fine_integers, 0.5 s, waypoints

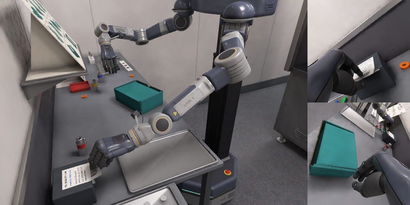R 532 -200 153, -5 5 -100, 11 99 5, 4, tips 15 37 124, 21 56 126, 4 57 125, -12 57 122, -27 59 109. L 767 405 87, 57 -4 -82, -82 -2 -57, 0, tips 15 -35 124, 16 -58 126, 6 -43 74, -10 -40 66, -22 -39 60. Base. Camera 784 904 570, -35 -79 -50, -91 42 -4
53194,-20032,15333,-1742,-30863,-807,414,1461,3734,12431,2056,5633,12553,427,5661,12527,-1228,5712,12171,-2728,5900,10917,76746,40510,8691,-18922,18802,-6353,28,1544,-3543,12443,1607,-5803,12581,626,-4338,7444,-988,-4005,6622,-2159,-3895,5989,0,0,0

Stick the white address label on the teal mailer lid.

53175,-20031,15348,-1742,-30865,-813,453,1456,3710,12435,2055,5652,12559,430,5598,12540,-1229,5758,12171,-2732,5950,10917,76933,40497,9269,-18917,18809,-6344,60,1557,-4291,12367,1668,-5151,12522,621,-4340,7476,-1024,-4010,6636,-2137,-3897,6003,-1,-15,-2
